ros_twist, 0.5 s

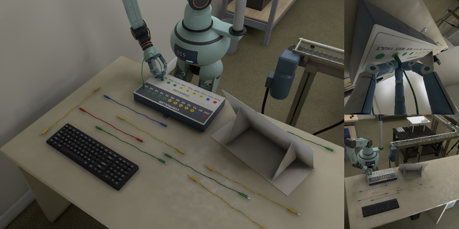R 270 -29 93, 27 73 -63, -14 67 72, 7, tips 0 -18 147, 8 3 142, -7 -3 140. Base. Camera 1336 759 1147, -58 -39 -71, -56 83 0

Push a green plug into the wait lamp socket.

twist: {linear: {x: -0.001, y: 0.001, z: -0.013}, angular: {x: 0.00, y: 0.00, z: 0.00}}
gripper: {position: 0.011}
thumb: {thumb_x: 0.000, thumb_y: -0.002, thumb_z: 0.001}
index: {index_x: 0.000, index_y: 0.000, index_z: 0.000}
middle: {middle_x: 0.003, middle_y: -0.002, middle_z: -0.001}
cmd_vel: {linear: {x: 0.000, y: 0.000}, angular: {z: 0.000}}
